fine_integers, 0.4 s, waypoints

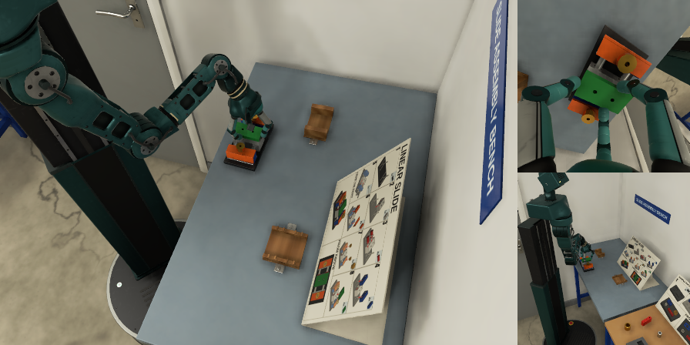R 33 419 80, -1 -2 -100, -77 -64 2, 58, tips 0 -48 153, 28 16 154, -28 16 154. Base. Camera 791 78 1128, -49 23 -84, 51 86 -6
3306,41873,7954,28267,-13258,-18,5795,0,-4826,15279,2752,1589,15370,-2753,1589,15379,0,0,0

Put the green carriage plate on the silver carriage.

3486,41774,7222,28262,-13407,80,4310,0,-4470,15254,1090,611,14769,-1168,698,14785,3,-2,-3
